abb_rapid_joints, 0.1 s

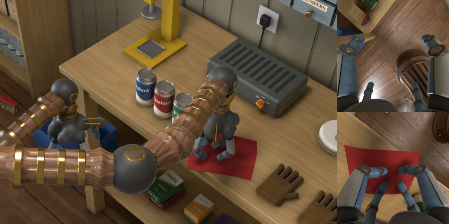R joints 49 83 -93 64 84 -84 -66, 811 -489 898, 0 0 -100, 16 99 0, 49, tips 0 -34 179, 35 0 179, -1 35 179, -35 0 179. L joints -83 49 83 93 -49 -97 85, 580 -92 745, 0 0 -100, 0 -100 0, 195, tips 0 110 179, 110 0 179, 0 -110 179, -110 0 179. Torso joints 315. Camera -126 -1095 2199, 53 45 -72, 67 -74 4
T_ROB_R: MoveAbsJ [49.5,82.7,-93.3,64.1,84.4,-83.6,-65.6], vmax, fine, tool0;
T_ROB_R: g_MoveTo 49.4;
T_ROB_R: Set_thumb [0.0,-34.5,178.7];
T_ROB_R: Set_index [34.9,0.0,178.5];
T_ROB_R: Set_middle [-0.6,34.6,178.7];
T_ROB_R: Set_ring [-34.5,-0.5,178.7];
T_ROB_L: MoveAbsJ [-83.0,49.3,83.2,93.2,-49.3,-97.1,85.0], vmax, fine, tool0;
T_ROB_L: g_MoveTo 195.4;
T_ROB_L: Set_thumb [0.0,109.7,178.8];
T_ROB_L: Set_index [109.8,0.0,178.8];
T_ROB_L: Set_middle [0.0,-109.8,178.8];
T_ROB_L: Set_ring [-109.8,0.0,178.8];
Set_torso [314.8];

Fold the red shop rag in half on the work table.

T_ROB_R: MoveAbsJ [49.6,83.0,-93.9,63.7,85.0,-83.2,-74.6], vmax, fine, tool0;
T_ROB_R: g_MoveTo 50.2;
T_ROB_R: Set_index [35.5,0.3,178.8];
T_ROB_R: Set_middle [0.0,34.8,178.9];
T_ROB_R: Set_ring [-34.7,0.0,178.9];
T_ROB_L: MoveAbsJ [-83.0,49.4,83.2,93.3,-49.4,-97.2,85.0], vmax, fine, tool0;
